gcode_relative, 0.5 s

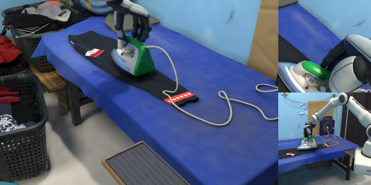R 723 -429 143, 0 0 -100, 77 -64 0, 25, tips 21 43 176, 29 89 179, 5 89 178, -17 88 172, -40 84 155. Camera -469 -663 691, 82 14 -55, 16 -99 0

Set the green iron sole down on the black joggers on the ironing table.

G91 G1 X-1.1 Y0.3 Z-1.3 A0.0 B0.0 C0.0 S9.8
